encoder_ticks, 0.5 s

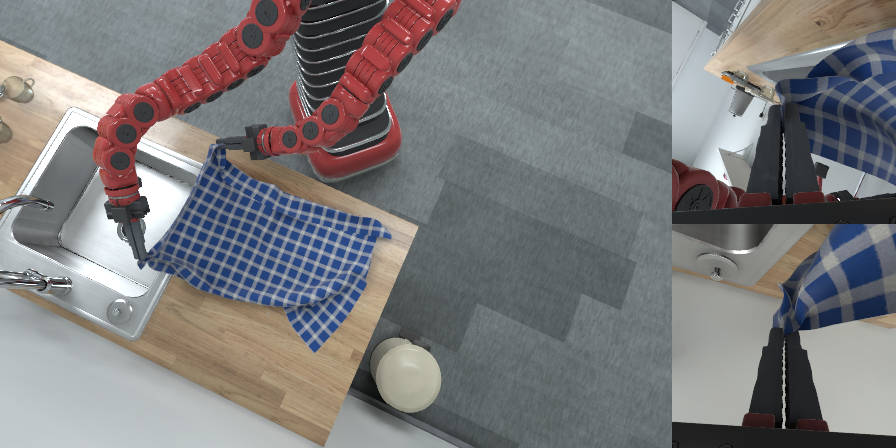R joints 49 18 16 14 60 -25 -46, 537 -736 146, 78 -24 -58, 31 95 1, 2. L joints -16 31 -24 -8 83 -16 -76, 328 -476 115, -44 -79 -44, 85 -19 -50, 2. Torso joints 763. Camera 803 -337 1138, -17 6 -98, 35 94 0
2602,2257,2234,2207,2736,1759,1528,2,1860,2398,1779,1956,2991,1862,1186,2,763

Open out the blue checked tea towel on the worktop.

2635,2264,2209,2212,2782,1748,1491,0,1873,2449,1770,1926,3046,1835,1456,0,761
